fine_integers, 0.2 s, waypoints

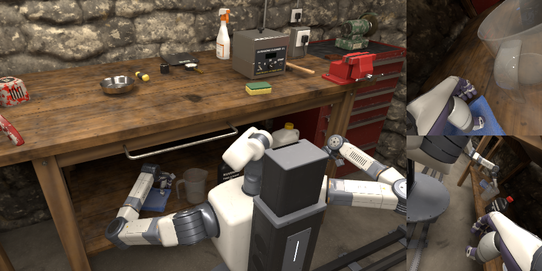R 198 -394 621, 0 -2 -100, 50 87 -1, 30, tips 15 24 125, 21 70 126, 4 69 125, -13 70 121, -28 72 109. L 610 149 456, 0 0 -100, -74 67 0, 51, tips 15 -13 124, 21 -79 125, 4 -79 125, -13 -80 122, -27 -81 109. Base. Camera -574 456 1477, 79 -35 -50, -41 -91 -2
19769,-39367,62051,8028,30302,-235,3023,1495,2428,12452,2081,6972,12577,418,6931,12548,-1259,6952,12129,-2798,7192,10934,61013,14919,45585,12809,-28684,-5,5113,1496,-1271,12427,2113,-7892,12533,368,-7875,12495,-1258,-7977,12178,-2729,-8141,10885,0,0,0

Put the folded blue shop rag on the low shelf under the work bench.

19770,-39367,62050,8027,30302,-234,3015,1492,2388,12451,2079,7043,12571,416,6926,12551,-1261,6947,12133,-2793,7177,10933,60995,14921,45596,12810,-28689,8,4907,1497,-1523,12432,2110,-7912,12534,373,-7807,12491,-1255,-7998,12180,-2725,-8160,10882,2,1,2
